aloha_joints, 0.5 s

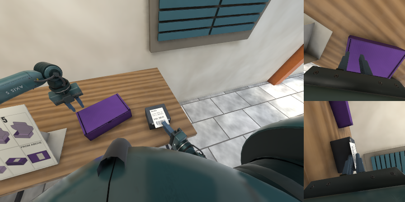R joints -36 12 -10 114 -22 12 -64, 363 -151 857, 94 33 -5, 5 0 100, 10. L joints 79 43 -89 80 -97 83 61, 534 257 923, 0 0 -100, 40 -92 0, 30. Torso joints 440. Base. Head -14 49. Camera 105 -19 1365, 64 -16 -75, -25 -97 0
[1.384, 0.747, -1.548, 1.404, -1.688, 1.445, 1.072, 0.28, -0.624, 0.206, -0.176, 1.987, -0.381, 0.202, -1.125, 0.09, 0.440, 0.000, 0.000, 0.000, -0.251, 0.851]

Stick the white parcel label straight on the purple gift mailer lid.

[1.384, 0.747, -1.548, 1.403, -1.688, 1.445, 1.072, 0.28, -0.624, 0.206, -0.176, 1.987, -0.381, 0.201, -1.125, 0.00, 0.440, 0.000, 0.000, 0.000, -0.251, 0.851]
